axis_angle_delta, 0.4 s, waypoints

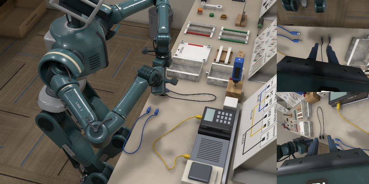R 440 -17 213, 22 66 -72, 23 -75 -62, 30. L 367 167 119, -2 3 -100, 19 98 2, 30. Base. Camera 753 -1365 1293, -24 74 -63, 95 31 0

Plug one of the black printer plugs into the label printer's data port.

right position: -2.0 -0.9 2.5; rotation: 0.92 0.13 0.37 7.3
left position: -0.4 -0.4 -5.2; rotation: -0.06 -0.07 1.00 22.0
base: 0.0 0.0 0.0
